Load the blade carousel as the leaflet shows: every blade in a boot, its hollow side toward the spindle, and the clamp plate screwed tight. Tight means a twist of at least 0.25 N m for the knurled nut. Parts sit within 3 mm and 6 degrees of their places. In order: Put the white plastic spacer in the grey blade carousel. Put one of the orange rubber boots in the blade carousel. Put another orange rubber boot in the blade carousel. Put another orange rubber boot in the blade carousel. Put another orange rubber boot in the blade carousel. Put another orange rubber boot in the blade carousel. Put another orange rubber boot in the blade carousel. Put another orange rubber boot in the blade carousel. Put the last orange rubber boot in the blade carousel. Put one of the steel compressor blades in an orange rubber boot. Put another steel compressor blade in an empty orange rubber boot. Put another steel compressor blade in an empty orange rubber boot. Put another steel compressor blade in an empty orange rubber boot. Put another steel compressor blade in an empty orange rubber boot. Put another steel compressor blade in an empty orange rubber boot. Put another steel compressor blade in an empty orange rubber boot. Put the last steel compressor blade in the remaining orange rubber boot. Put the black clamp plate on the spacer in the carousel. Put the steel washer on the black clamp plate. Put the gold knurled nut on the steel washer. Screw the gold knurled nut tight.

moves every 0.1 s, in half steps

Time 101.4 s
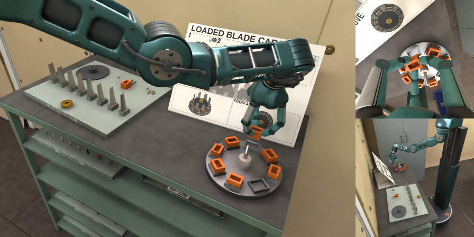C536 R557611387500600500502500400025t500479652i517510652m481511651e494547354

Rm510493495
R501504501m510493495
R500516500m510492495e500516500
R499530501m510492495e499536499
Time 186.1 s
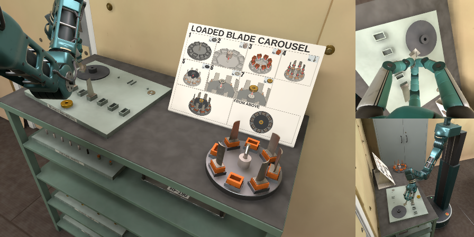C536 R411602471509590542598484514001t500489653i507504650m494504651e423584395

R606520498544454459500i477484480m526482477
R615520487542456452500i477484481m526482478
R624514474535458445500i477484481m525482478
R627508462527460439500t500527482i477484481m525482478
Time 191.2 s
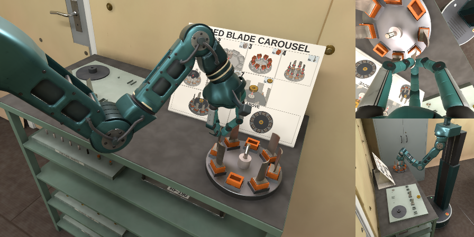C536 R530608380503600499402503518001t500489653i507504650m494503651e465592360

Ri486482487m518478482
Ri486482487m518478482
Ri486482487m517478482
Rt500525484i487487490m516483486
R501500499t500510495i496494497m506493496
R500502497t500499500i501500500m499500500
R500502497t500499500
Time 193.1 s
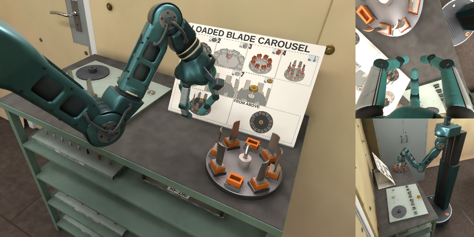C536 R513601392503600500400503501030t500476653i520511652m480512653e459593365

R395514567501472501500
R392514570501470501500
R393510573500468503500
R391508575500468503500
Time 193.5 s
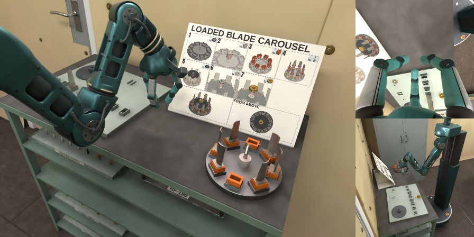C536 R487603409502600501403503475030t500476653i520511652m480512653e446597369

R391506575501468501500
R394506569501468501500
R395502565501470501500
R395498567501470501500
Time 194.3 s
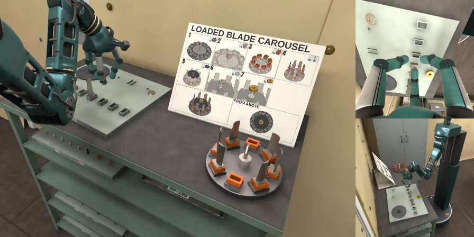C536 R442602438502600502421502439030t500476653i520511652m480512653e426594381

R424494547497486503500
R441504533497490503500
R455512524499494501500
R474510512501496501500
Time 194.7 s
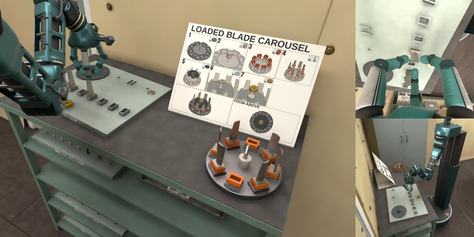C536 R430603445501600500425500434030t500476653i520511652m480512653e420591386

R492504503
R500500500
hold
hold
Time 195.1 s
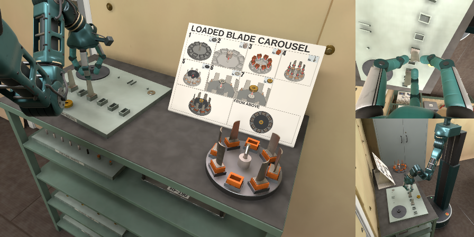C536 R429603445500600500425500433030t500476653i520511652m480512653e419591385

R500508500
R503516500
R503524500499498501500
R500528500
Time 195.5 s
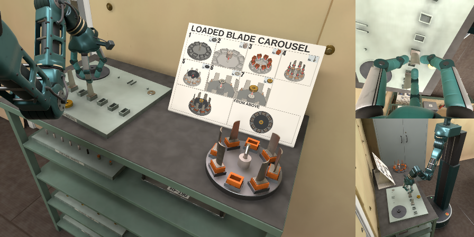C536 R430607445499600500426499433030t500476653i520511652m480512653e420592384

R500528500
R500522500
R500512500
hold
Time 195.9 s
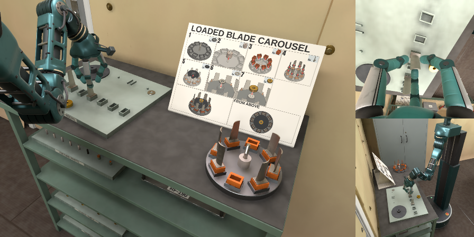C536 R429611445499600500426499433030t500476653i520511652m480512653e420594382

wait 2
Rt500506500i497498501m504497500
hold
Rt500506500i496498500m505497500
Rt500506500i495497500m505497500
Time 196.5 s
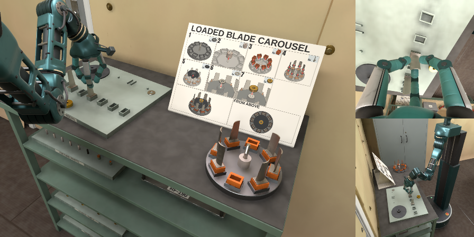C536 R430611445499600500426499433023t500481653i517510653m483510653e420594381

Rt500505500i495497500m505497500
Rt500506500m505497500
Rt500506500i495497500m505497500
Rt500506500i495497500m505497500
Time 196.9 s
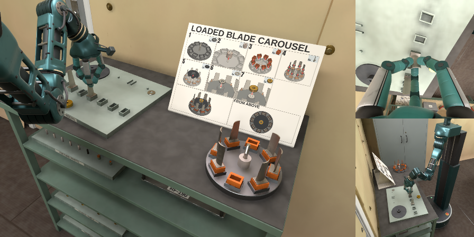C536 R429611445499600500426499433011t500487653i513507653m488507653e420594381

Rt500506500i495497500m505497500
Rt500504498i495497497m506497497
Rt500513492i483490489m518489488
Rt500521485i473485478m529483476
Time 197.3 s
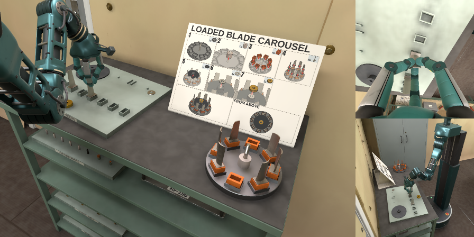C536 R429611445499600500426499433004t500492653i509505653m490506653e420594381

Rt500524483i470483475m532482472
R499498499t500522485
R499494499i473485478m531482474
R499488499
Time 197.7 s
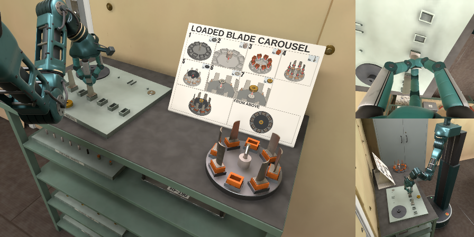C536 R429611445499600500426499433001t500494651i507504651m490506653e420594382

R500482500i473485478
R500474500
R512468495
R533468487500502497500
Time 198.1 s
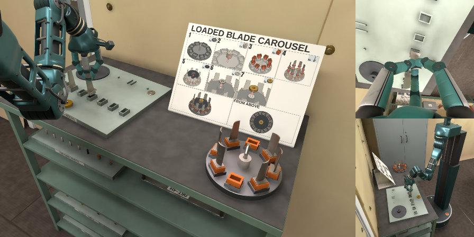C536 R430606445499600500426500433001t500494651i507504651m490506653e420592384

R558474474501504496500i473486478m531482473
R577476464502506494500i473486478
R592476453502510494500t499520486i473486478
R602476448504512493500i473486478
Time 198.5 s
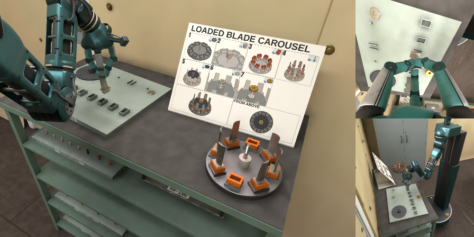C536 R443601439503600501424503436001t500494651i507504651m490506653e427593382

R609476447502514491500i473487478
R610474448502518491500t499520487i473487478
R611474446504520493500t499520487i473487479
R610478442504524493500t499520487i473487479m532481473
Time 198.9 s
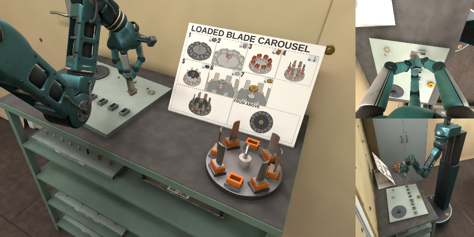C536 R470595426509600504416509447000t500494651i507504651m490506653e438594379

R607478437504526493500t499520487i473487479m532481473
R608474432502528494500t499520487i473487479
R609470431504532496500t499520487i473488479
R606470428504536496500t499520487i473488479m532481472
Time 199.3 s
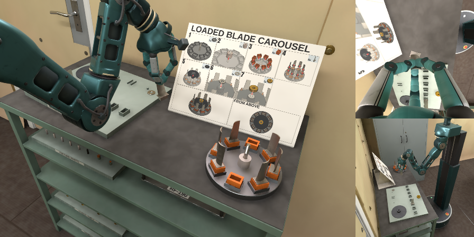C536 R493589412513599505407514466000t500494651i507504651m490506653e451592376

R602470427504538498500t499520487i473488479
R600472426504538498500t499520487i473488479
R599476422506540500500t499520487i473488479
R594478415506542502500t499520487i473488479m532481472
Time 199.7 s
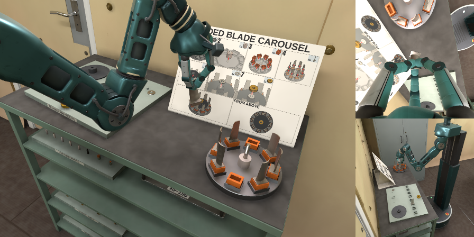C536 R516584396514599505401515495000t500494651i507504651m490506653e465587372

R589486411504542504500t499519487i473489479m532481472
R584496411503542505500t499519487i473489479
R574508416503540508500t499519487i473489479
R562520418503540508500t498519487i473489479
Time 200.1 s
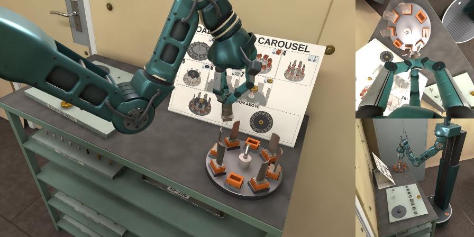C536 R534583377510599504404509526000t500494651i507504651m490506653e477582363

R546532423502538507500t498519488i473489480
R534544428502536507500t498519488i473489480m532481471
R520552438502532510500t498519488i473489480m532481471
R504554447501528508500t498519488i473490480m532481471
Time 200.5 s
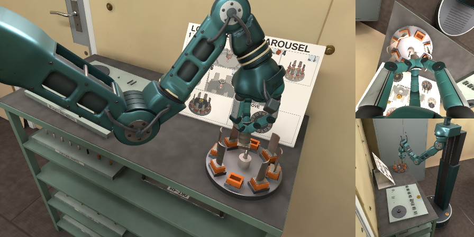C536 R542592361504600504414501551000t500494651i507504651m490506653e480582354

R490552457501524508500t498519488i473490480m533481471
R484546467499518507500t498519488i473490480
R484532478499512504500t498519488i473490480
R490516491t498519488i473490481
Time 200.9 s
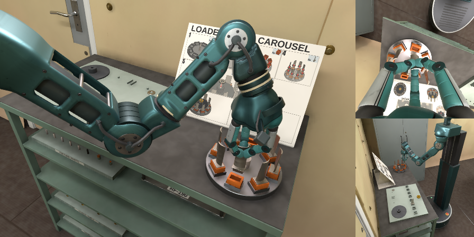C536 R539601354499600504422497562000t500494651i507504651m490506653e477586350

R497502497500502500500t498519488i473490481
Rt498519488i473490480m533480470
Rt498519488i473490481m533480470
R500502500t498519488i473491481m533480470
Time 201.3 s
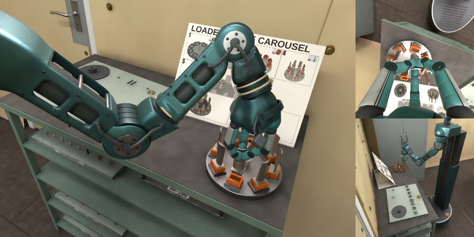C536 R539602353499600504423497563000t500494651i507504651m490506653e476586350

R500508500t498518488i473491481m533480470
R501512499501500501500t498518488i473491481m533480470
R501512499503498503500t498518488i473491481m533480470
R501510499t498518488i473491481
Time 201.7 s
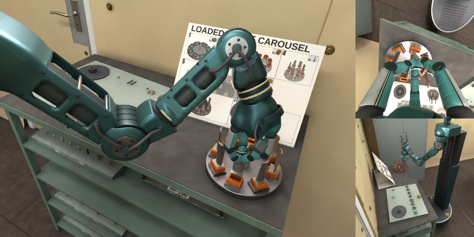C536 R539605353498600505422495563000t500494651i507504651m490506653e476587349

R500510497t498518488i474491481
R500510497t498518489i474491482m533480470
R500510500t498518489i474492482
R500512500t498518489i474492482
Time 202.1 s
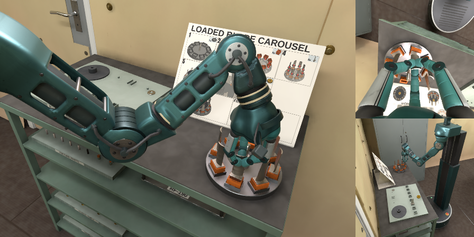C536 R539607353498600505422495563001t500494651i507504651m490506653e475588349

R500512500t498518489i474492482m533480469
R499512499t498518489i474492482m533480469
R499510499t498518489i474492482m533480469
R499506499t498518489i474492482m533480469
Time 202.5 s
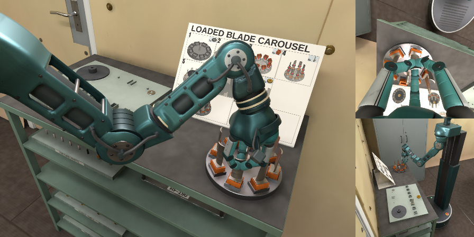C536 R539609352498600505422495563000t500494651i507504651m490506652e474589349

R500502500t498518489i474492482m533480469
Rt498518489i474492483m533480469
Rt498518489i474493483m533480469
Rt498516490i478491485m531481473
R501502499t499507496i489497494m516490490
Rt500499500i500500501m500500501
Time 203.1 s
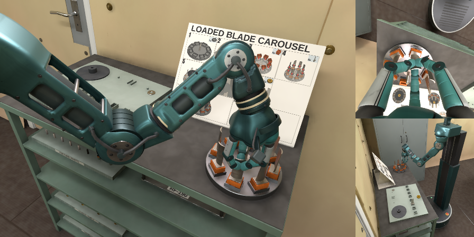C536 R539609352498600505422495563001t500494651i507504651m490506653e474589348

Rt500499500i501500500m499500500
R499502499t500498500i501501500m499500500
R499498499t500498500i502501499m499500499
R500494500t500496500i503502500m498501499
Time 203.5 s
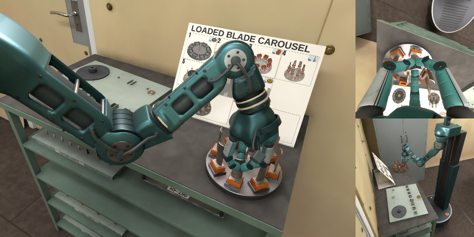C536 R539609352498600505422495563007t500491651i509505651m487507653e474589348

R501486501t500488500i510506500m493504498
R499478501t500487501i511506501m491505499
R493468505500496500500m493504500
R489460506500490497500t500495501m497502501
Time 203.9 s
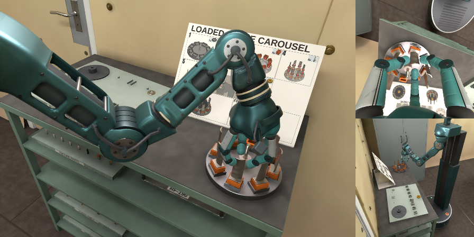C536 R538605353498600505422495562027t500479652i519511652m480512652e475588349

R480458517500482494500
R469464532498476493500
R455478545498470493500
R441490555498466493500
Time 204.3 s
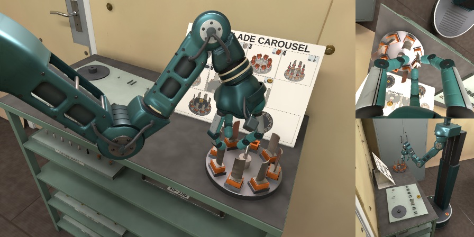C536 R531597360503600504411501545030t500477652i520512652m479512653e473589352

R429502565498464493500
R421508574497460495500
R414510579497460495500
R413508580497460495500
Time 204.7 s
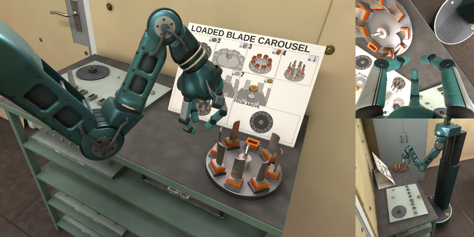C536 R513598376508600503402507517030t500477652i520512652m479512653e460595357

R410510583497458497500
R407516584497458500500
R405516584497460500500
R400512586497462500500
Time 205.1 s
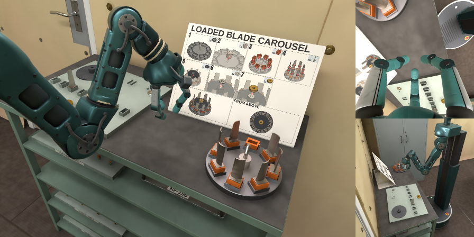C536 R493601394509600503401509486030t500477652i520512652m479512653e447599362

R399510587499464501500
R401512588499464501500
R401512588499466501500
R400508586499468504500
